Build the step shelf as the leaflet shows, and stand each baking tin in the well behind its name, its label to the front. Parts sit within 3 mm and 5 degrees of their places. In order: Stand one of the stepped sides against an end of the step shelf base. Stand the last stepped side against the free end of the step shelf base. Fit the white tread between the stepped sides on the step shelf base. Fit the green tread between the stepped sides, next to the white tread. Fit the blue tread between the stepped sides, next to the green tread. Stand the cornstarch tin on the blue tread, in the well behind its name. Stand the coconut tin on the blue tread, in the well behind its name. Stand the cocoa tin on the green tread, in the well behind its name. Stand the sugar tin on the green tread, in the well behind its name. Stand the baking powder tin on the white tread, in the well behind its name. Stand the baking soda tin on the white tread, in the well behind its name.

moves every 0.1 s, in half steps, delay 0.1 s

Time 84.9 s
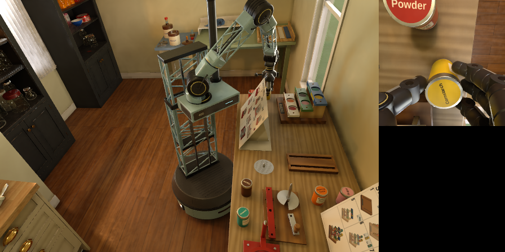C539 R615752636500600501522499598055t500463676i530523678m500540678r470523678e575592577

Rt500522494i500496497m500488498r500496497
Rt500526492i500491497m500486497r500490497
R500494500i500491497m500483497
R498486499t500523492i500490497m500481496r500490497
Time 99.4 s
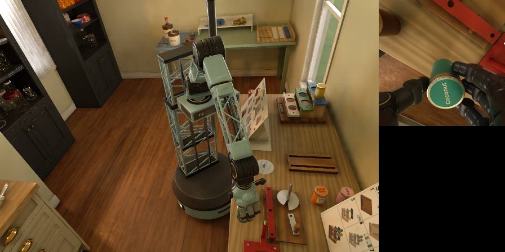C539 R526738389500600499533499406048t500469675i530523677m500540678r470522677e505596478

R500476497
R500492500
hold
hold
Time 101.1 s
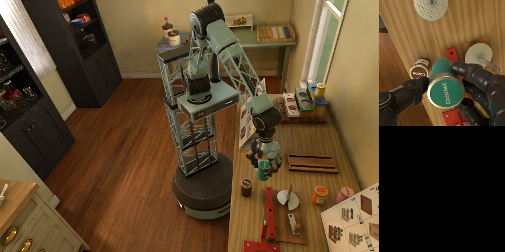C539 R558718430502600499588497452048t500469675i530523677m500540678r470522677e507574505

R588468616500438500500
R586472616498436499500
R590472614500436497500i500489497m500482496r500491497
R590468614500434497500
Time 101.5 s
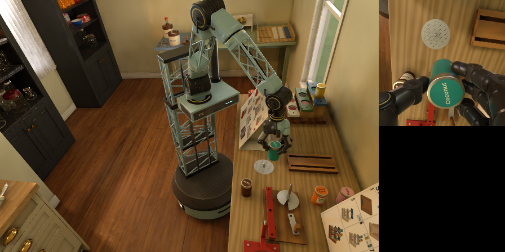C539 R576712454503600499600497495048t500469675i530523677m500540678r470521677e509569516

R590464614500434497500
R588464616498434499500
R586468616498434499500e510494522
R583470616498434499500
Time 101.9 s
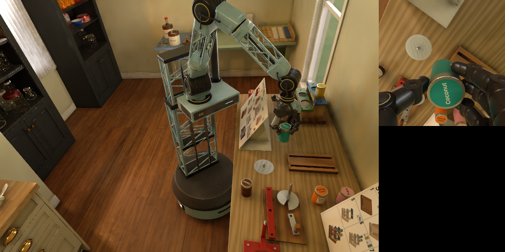C539 R594705477504600499592496540048t500469675i530523677m500540678r470521677e511566524

R583472616500434497500
R586472619500434497500
R587472617498434499500
R585472613497434497500
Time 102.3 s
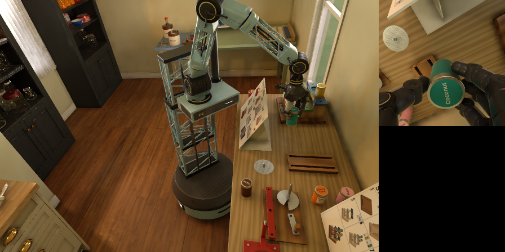C539 R611699501506600499563497577048t500469675i530523677m500540678r470521677e515565527

R581470612497434497500
R580468614497434497500
R581468618497434497500
R584468620497436497500
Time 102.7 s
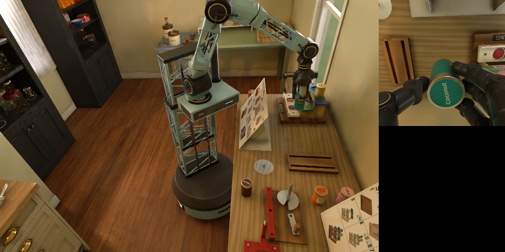C539 R628693524507600499521499598048t500469675i530523677m500540678r470521677e522568528

R586468619497436497500
R584468615497438497500
R584470612497438497500
R585468610497438497500
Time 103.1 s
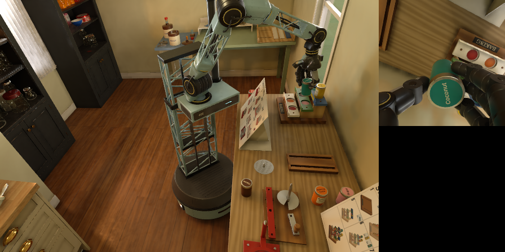C539 R645687548508600500476502597048t500469675i530523677m500540678r470521677e535573526

R583466609496440499500
R582466608494442498500
R581474609495442496500
R581488609495444496500
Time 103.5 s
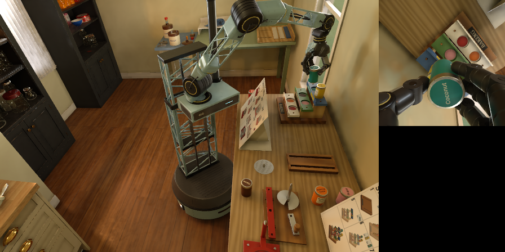C539 R662680570508600500438505578048t500469675i530523677m500540678r470521677e553582528

R577522601497448497500
R569558592497452497500
R545600561497464497500
R521622531498476496500e552556500
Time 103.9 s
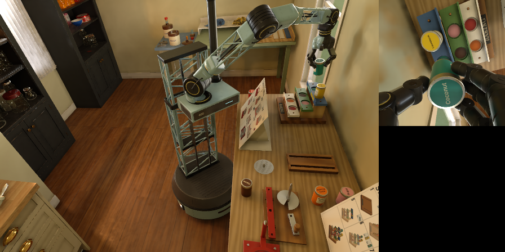C539 R679686593508600500412507547048t500469675i530523677m500540678r470521677e576598536

R505616507e534544487
R501592498
R500560497
R497536500
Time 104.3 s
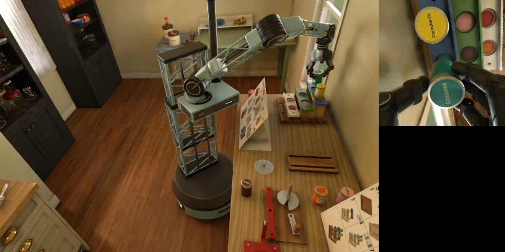C539 R681706595509600500409508540048t500469675i530523677m500540678r470521677e581605535

R498514499
R500502500500500500500i500490497m500481496r500492498
R500498500
hold
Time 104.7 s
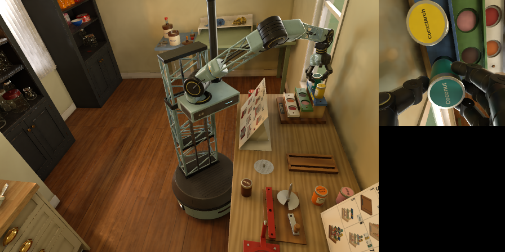C539 R681711595510600500409509540048t500469675i530523677m500540678r470522677e582606534

hold
R500502497
R501506496500498500500
R503508497
R500506500
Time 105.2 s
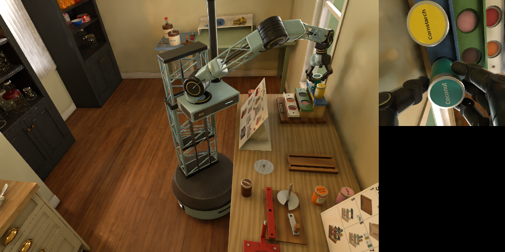C539 R681712595510600500409509540048t500469675i530523677m500540678r470522677e582607534

R496506502
R493504502
R496504502500500503500
R500504500500500506500
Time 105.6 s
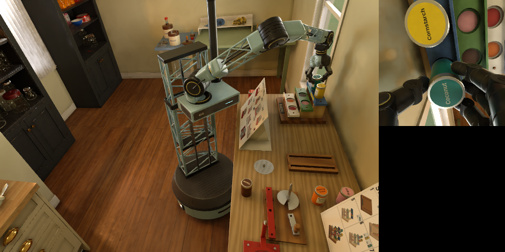C539 R681713595510600500408509539048t500469675i530523677m500540678r470522677e583607534

R506506500502500510500
R510506498501500514500
R510508498501500514500
R510510498503500513500
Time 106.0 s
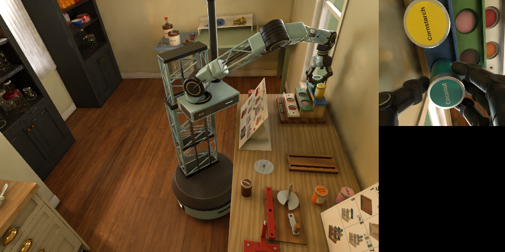C539 R682714595502600501408501539048t500469675i530523677m500540678r470522677e587613535

R505508497
R501504498500500503500
R499502502
hold
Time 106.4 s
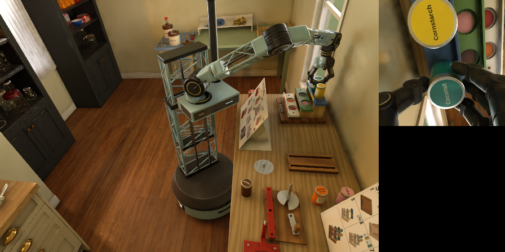C539 R683716594497600502408497539048t500469675i530523677m500540678r470522677e589615535

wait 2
Rt500516495i500493498m500485497r500494499
R500500500t500506498i500497499m500495499r500498499
Rt500499500i500501500m500501500r500501500
hold
R498498499t500499500i500501500m500501500r500501500
Ri500501500r500502500
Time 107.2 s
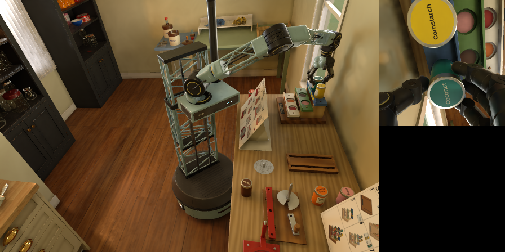C539 R683716595497600502408497539052t500467675i530524678m500542678r470523677e589615535

Rt500497500i500503500m500503500r500504500
Rt500493500i500510500m500507500r500511500
R498498499t500487500i500517500m500510500r500518500
R498496499t500487500i500522500m500511500r500523500
R500486500t500489500i500515500m500509500r500516500
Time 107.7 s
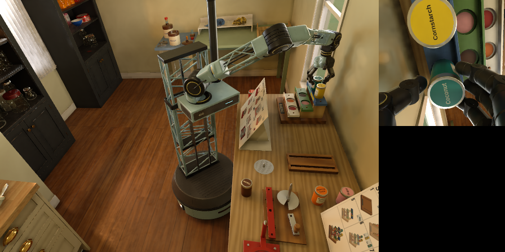C539 R683715594497600502408497539067t500460675i530536678m500549678r470535678e589615535

R500472500m500505500r500508500
R501446498500502500500i500502500m500501500
R496426489500506500500m500499500
R483424449500518500500m500498500
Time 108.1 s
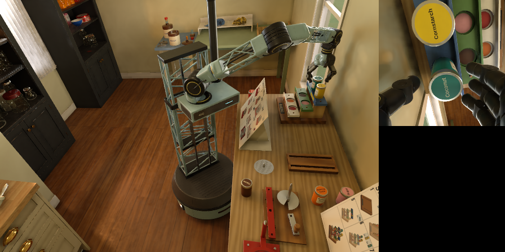C539 R683708594498600502409497540081t500452675i530547678m500555678r470547678e586611536

R465438405499532502500m500497500
R450470370499544502500m500496500
R442496360499548502500m500496500e426452430
R437514361499550502500
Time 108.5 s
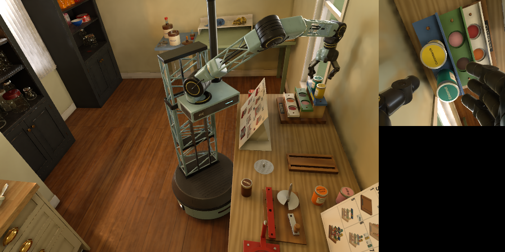C539 R676698575498600502421497561078t500451675i530547678m500552678r470547678e573600525

R431516361499552502500m500497500
R430514363499554502500m500497500
R431514364499554502500m500496500
R429514367499556502500
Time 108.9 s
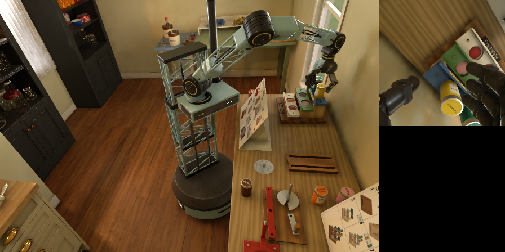C539 R662701547499600502448498585075t500451675i530547678m500549678r470547678e557591515

R421512374499556502500
R416510380499558502500
R413514380499560502500
R416516380499560502500
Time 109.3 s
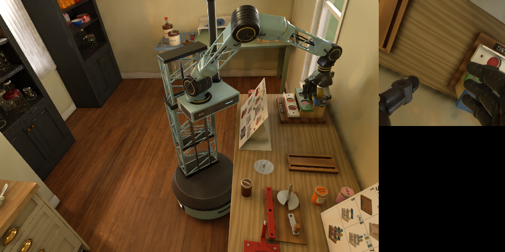C539 R648704525499600502481498598073t500451675i530547678m500547678r470547678e545585512

R413512380499560502500
R407512383499560502500
R402516387499560502500
R399518390499560502500
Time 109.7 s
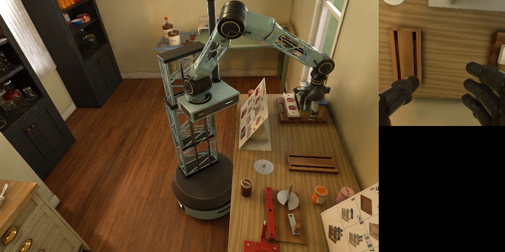C539 R631707501500600501523499597073t500451675i530547678m500547678r470547678e532579511

R398516391499560502500
R391516393499560502500
R386516394499560502500
R380516400499560502500
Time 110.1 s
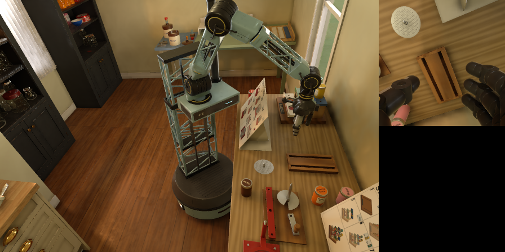C539 R607711476500600501566499575073t500451675i530547678m500547678r470547678e518574511

R381514405499558502500
R380510407497556500500e453490494
R380510407497556500500
R383512410499556502500
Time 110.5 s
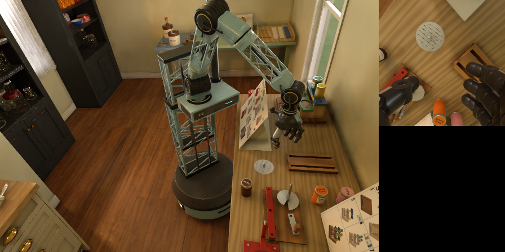C539 R586713459500600501588499547073t500451675i530547678m500547678r470547678e511572510

R385514417499554502500
R380514423499550502500
R370516428499548502500
R372530435500546500500
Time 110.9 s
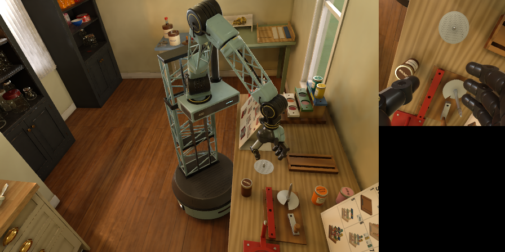C539 R558716439500600500600500507073t500451675i530547678m500547678r470547678e501572507

R390550442500542500500
R427568460499530502500
R464574478499516502500
R490560494
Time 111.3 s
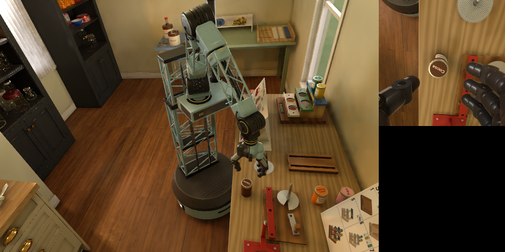C539 R538727429501600500598500481073t500451675i530547678m500547678r470547678e498577499

R497540500
R500518503
hold
hold
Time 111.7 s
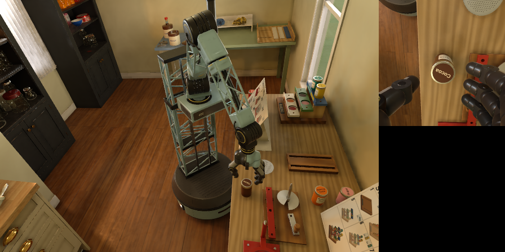C539 R538734429500600500598500480073t500451675i530547678m500547678r470547678e499579496

hold
R498512499
R498528499
R501546498
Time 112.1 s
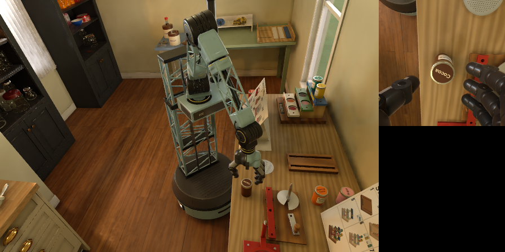C539 R538735429500600500598500480073t500451675i530547678m500547678r470547678e499580494

R501556498500498500500
R500556500
R499550502
R499536502
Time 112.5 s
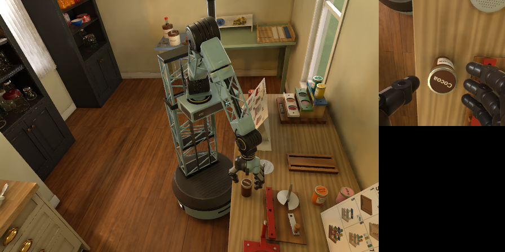C539 R538745428500600500598500481073t500451675i530547678m500547678r470547678e501584489

R499524502
R500510500
hold
R500500500
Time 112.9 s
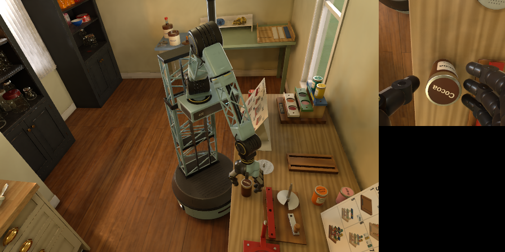C539 R538751429500600500598500481073t500451675i530547678m500547678r470547678e503587486

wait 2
R500498500t500504501i500497501m500496500r500497501
Rt500507501i500493501m500493500r500493501
R500498500t500510500i500490500m500490500r500490500
Rt500512500i500488500m500489500r500488500
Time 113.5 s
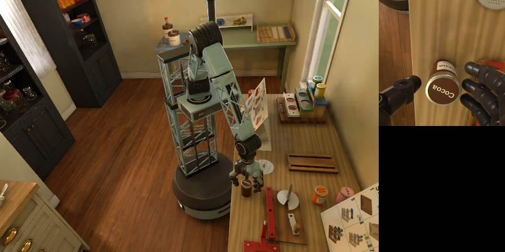C539 R538750428500600500598500481062t500456676i530541678m500541678r470541678e503587486

Rt500512500i500488500m500488500r500488500
Rt500512500i500488500m500500499r500488500
Rt500499500i500488500m500502500r500488500
Ri500488500r500488500
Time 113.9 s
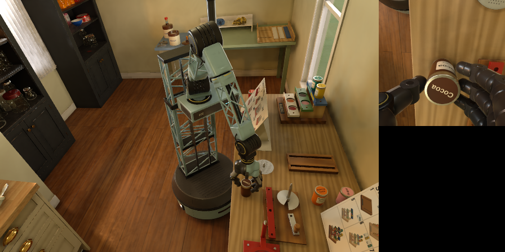C539 R538750428500600500598500481051t500465676i530527678m500539678r470527678e503587486

Rt500502499i500497500r500497500
Rt500513497i500499498m500494499r500499498
Rt500522494i500496497m500490498r500496497
R500498500t500526492i500492496m500486497r500490496
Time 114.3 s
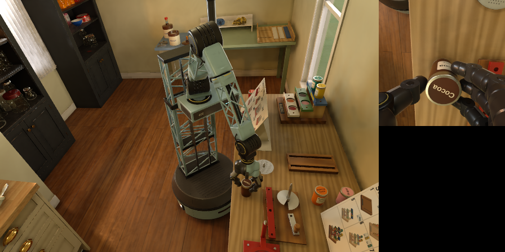C539 R538750428500600500598500481049t500467675i530523677m500539678r470524677e503587486

R500492500i500491497m500484496
R500484500i500491497m500482496r500488496
R498472499
R498462499
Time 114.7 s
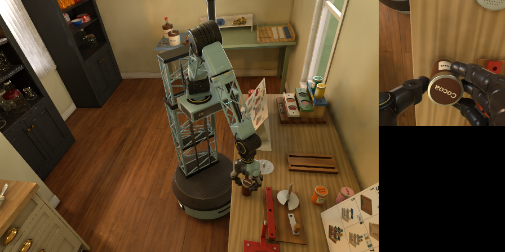C539 R538748428500600500598500481048t500469675i530522677m500539678r470523677e502585488

R500446497
R500438500
R501440498
R500454500
